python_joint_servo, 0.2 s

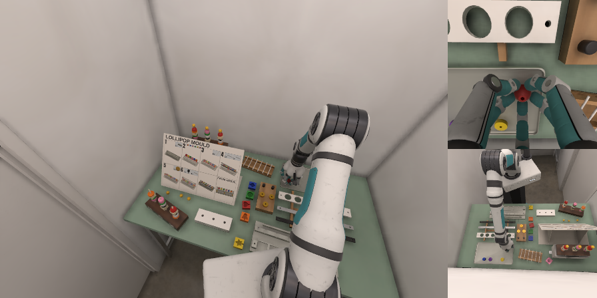R joints 28 48 98 0 34 -40, 544 -259 38, 0 0 -100, 98 20 0, 23, tips 0 -19 147, 18 -6 147, 11 16 146, -12 16 147, -18 -6 146. Torso joints 780. Base. Camera 23 174 878, 69 -10 -72, -14 -99 0
arm.servo_j([0.495, 0.837, 1.711, 0.006, 0.589, -0.698])
arm.gripper.move(0.023)
arm.move_thumb(0.000, -0.019, 0.147)
arm.move_index(0.018, -0.006, 0.147)
arm.move_middle(0.011, 0.016, 0.146)
arm.move_ring(-0.012, 0.016, 0.147)
arm.move_little(-0.018, -0.006, 0.146)
torso.move(0.780)
base.move(0.000, 0.000, 0.000)

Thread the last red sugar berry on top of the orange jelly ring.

arm.servo_j([0.491, 0.766, 1.751, 0.006, 0.621, -0.695])
arm.gripper.move(0.008)
arm.move_thumb(0.000, -0.008, 0.141)
arm.move_index(0.002, -0.001, 0.138)
arm.move_middle(0.003, 0.004, 0.138)
arm.move_ring(-0.002, 0.003, 0.138)
arm.move_little(-0.004, -0.001, 0.139)
